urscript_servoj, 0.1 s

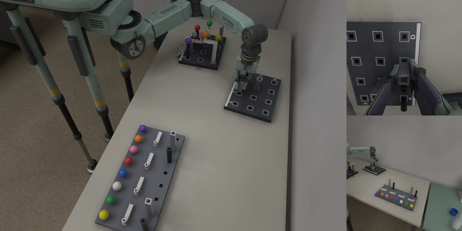R joints -58 97 82 105 81 96 49, 709 45 76, 0 0 -100, -99 12 0, 17. Torso joints 613. Base. Camera 667 -814 876, -19 60 -78, 96 28 -1
servoj([-1.0198, 1.7010, 1.4377, 1.8356, 1.4118, 1.6676, 0.8561])
rq_move(219)
set_torso([0.613])
set_base([0.000, 0.000, 0.0000])

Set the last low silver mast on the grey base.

servoj([-1.0201, 1.6953, 1.4445, 1.8399, 1.4183, 1.6616, 0.8532])
rq_move(255)
set_base([0.000, 0.000, -0.0001])
